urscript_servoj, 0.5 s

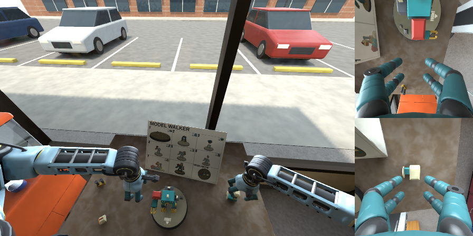R joints 50 54 -81 105 -119 74 -31, 403 -221 945, -2 0 -100, -8 -100 0, 42, tips 19 -30 130, 19 28 130, -19 28 130, -19 -28 130. L joints 66 66 -96 135 -119 80 -101, 311 211 1021, 1 5 -100, -99 -10 -1, 44, tips 19 29 131, 19 -30 131, -19 -29 131, -19 28 131. Torso joints 891. Base. Head 11 42. Camera 136 15 1598, 73 14 -67, 19 -98 0
servoj([0.8779, 0.9352, -1.4203, 1.8392, -2.0706, 1.2988, -0.5465]) # right
rq_move(159) # right
set_thumb([0.019, -0.030, 0.130]) # right
set_index([0.019, 0.028, 0.130]) # right
set_middle([-0.019, 0.028, 0.130]) # right
set_ring([-0.019, -0.028, 0.130]) # right
servoj([1.1440, 1.1494, -1.6742, 2.3549, -2.0745, 1.3962, -1.7667]) # left
rq_move(155) # left
set_thumb([0.019, 0.029, 0.131]) # left
set_index([0.019, -0.030, 0.131]) # left
set_middle([-0.019, -0.029, 0.131]) # left
set_ring([-0.019, 0.028, 0.131]) # left
set_torso([0.891])
set_base([0.000, 0.000, 0.0000])
set_head([0.1869, 0.7304])

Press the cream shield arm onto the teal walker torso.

servoj([0.8717, 0.9284, -1.4244, 1.8140, -2.0818, 1.2757, -0.5671]) # right
rq_move(140) # right
set_thumb([0.019, -0.033, 0.131]) # right
set_index([0.019, 0.033, 0.131]) # right
set_middle([-0.019, 0.033, 0.131]) # right
set_ring([-0.019, -0.033, 0.131]) # right
servoj([1.1198, 1.3695, -1.6726, 2.3147, -2.0306, 1.2480, -2.0110]) # left
rq_move(156) # left
set_thumb([0.019, 0.030, 0.131]) # left
set_middle([-0.019, -0.030, 0.131]) # left
set_ring([-0.019, 0.030, 0.131]) # left
set_base([0.000, 0.000, 0.0002])
set_head([0.1847, 0.7304])
